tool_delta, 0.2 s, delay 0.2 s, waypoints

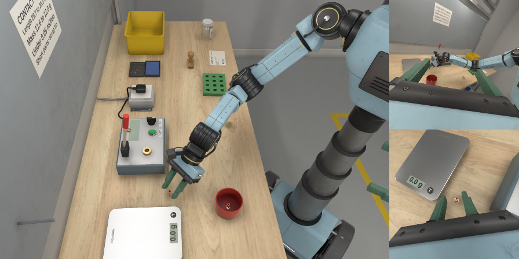R -41 818 460, -47 77 -43, -68 0 74, 36. L 414 488 340, -82 7 57, 56 -9 82, 110. Camera 858, 3 75 66, 100 -4 0

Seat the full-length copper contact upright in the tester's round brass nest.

R493501508501499499500 L500500500
